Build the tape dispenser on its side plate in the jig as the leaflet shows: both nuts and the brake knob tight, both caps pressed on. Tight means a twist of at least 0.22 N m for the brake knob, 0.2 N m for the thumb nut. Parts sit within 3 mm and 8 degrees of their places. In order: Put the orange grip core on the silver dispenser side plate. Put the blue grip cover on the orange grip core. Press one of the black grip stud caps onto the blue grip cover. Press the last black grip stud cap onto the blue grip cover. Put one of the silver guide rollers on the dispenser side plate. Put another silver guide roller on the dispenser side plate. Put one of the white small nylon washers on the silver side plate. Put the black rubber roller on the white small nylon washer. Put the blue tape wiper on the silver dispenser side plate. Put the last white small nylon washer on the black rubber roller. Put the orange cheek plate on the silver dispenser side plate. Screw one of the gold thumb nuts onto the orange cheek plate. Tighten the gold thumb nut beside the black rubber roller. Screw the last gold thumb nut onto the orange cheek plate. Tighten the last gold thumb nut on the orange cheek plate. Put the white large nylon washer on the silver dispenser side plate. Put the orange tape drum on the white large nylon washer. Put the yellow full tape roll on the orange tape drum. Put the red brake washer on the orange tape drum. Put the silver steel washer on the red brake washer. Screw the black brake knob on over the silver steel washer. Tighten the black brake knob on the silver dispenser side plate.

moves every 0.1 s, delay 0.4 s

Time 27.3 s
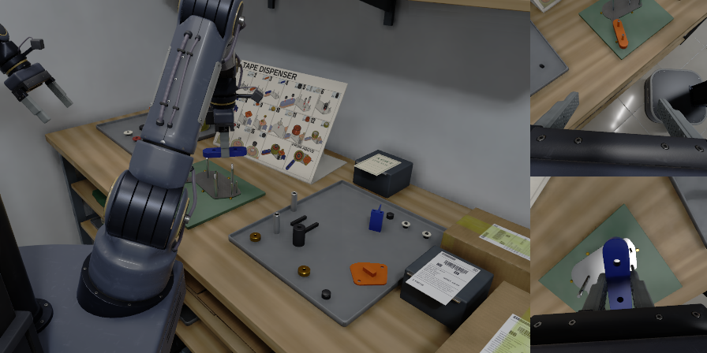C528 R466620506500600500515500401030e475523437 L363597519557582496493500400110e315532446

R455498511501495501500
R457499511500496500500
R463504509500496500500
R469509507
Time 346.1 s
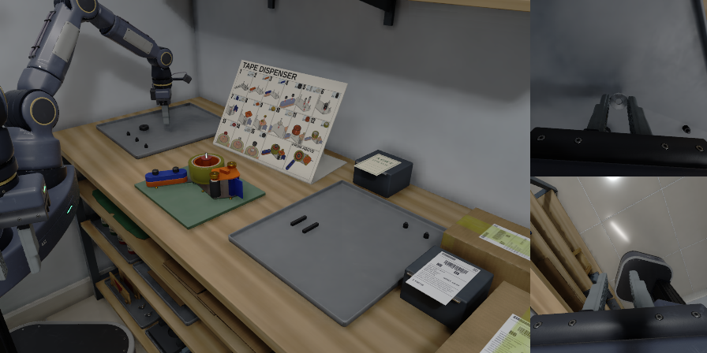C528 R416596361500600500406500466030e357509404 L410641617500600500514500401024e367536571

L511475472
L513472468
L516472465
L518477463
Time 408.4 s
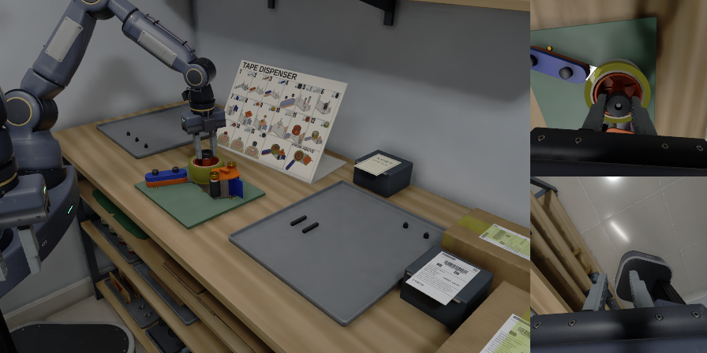C528 R417596361500600500406500466030e357509404 L458630522501600500595499533033e394528539

L497500499500539501500
L497500499500539501500
L497500499500539501500
L497500499500540501500e501507511
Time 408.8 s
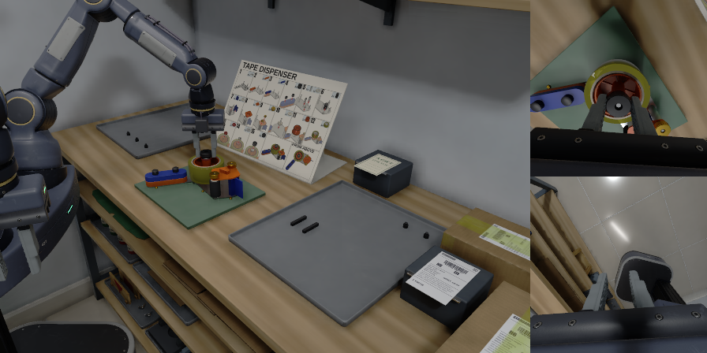C528 R417596361500600500406500466030e357509404 L458630522501600500599499486033e394530543

L497500500500539501500e501508511
L497500501500539501500e500507510
L498500501500539500504
L497500501500540500500
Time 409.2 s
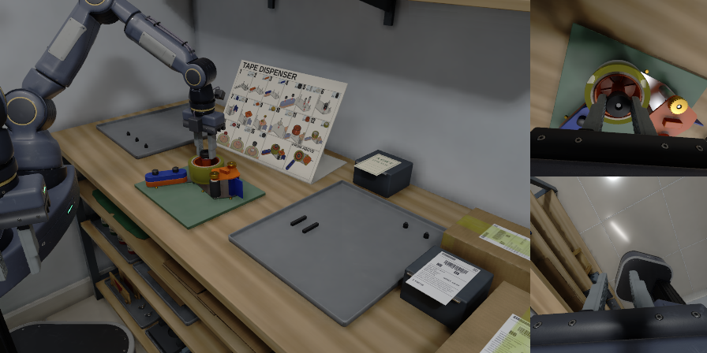C528 R417596361500600500406500466030e357509404 L458630522500600500577500436033e394532546

L498500501500540500500
L498500501500540501500
L499500501500539501500
L499500501500539500500
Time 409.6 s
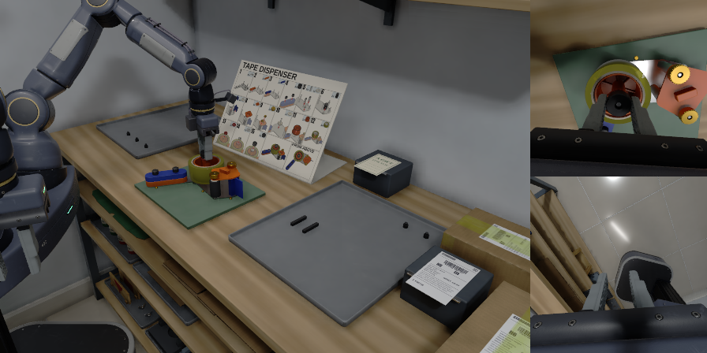C528 R416596361500600500406500466030e357510404 L457630522501600500526499403033e394534550

L499500500500539499500e501508510
L500500500500539499500
L500500500500539500500
L499500500500538500500
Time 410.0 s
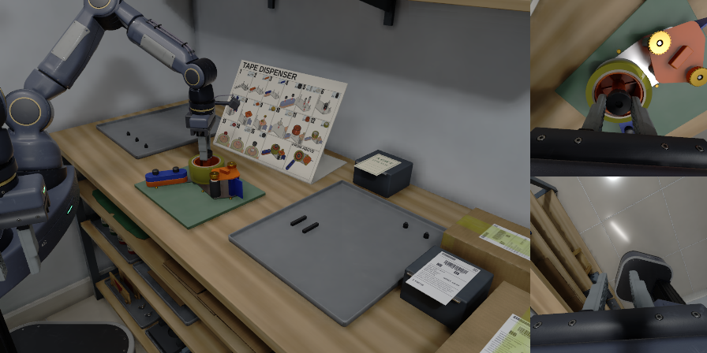C528 R416596361500600500406500466030e357510404 L457630522499600500478499402033e394536552

L499499499500539500500
L499499498500540500500
L499499498500540500500e502510509
L498499497500540500500
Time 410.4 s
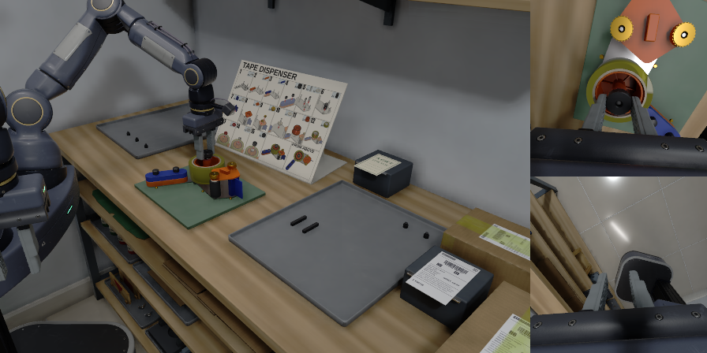C528 R417596361500600500406500466030e357510404 L457630523500600500431500428033e394539556

L498499497499539500500
L498500497499539501500
L497500498500540501500
L496500498500540501500
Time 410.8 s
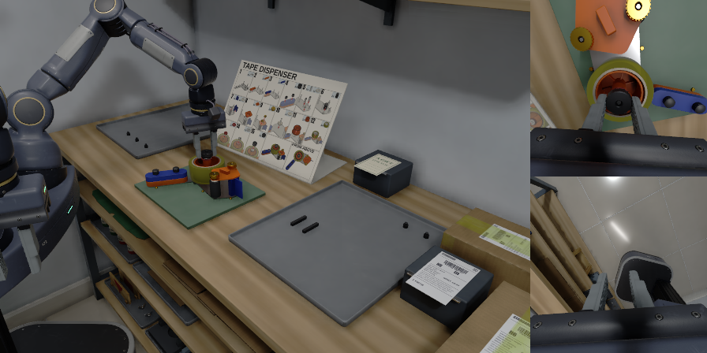C528 R417596361500600500406500466030e357510404 L458630523500600501403501475033e395542559

L497500499500539500500e502510508
L497501498500539500500e502512509
L497500499500540500500
L497500499500540501500
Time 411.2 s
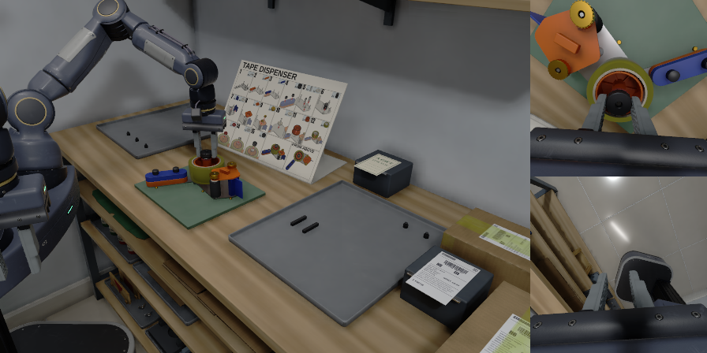C528 R417596361500600500406500466030e357510404 L458630523500600500404500529033e395545561

L498500499500539501500
L498500500500538500490
L498500500500539500500
L497500500500539500500e501511507
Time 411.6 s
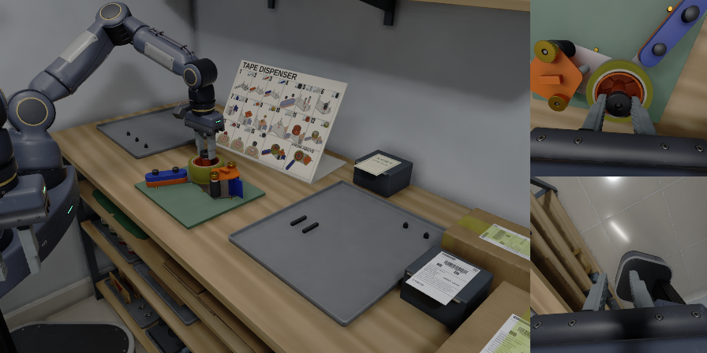C528 R417596361500600500406500466030e357510404 L458630522500600500434500576033e396549564

L498501500500539500504e502512507
L499500500500538500500e502511506
L499500500500532500500
L499500500500523500500
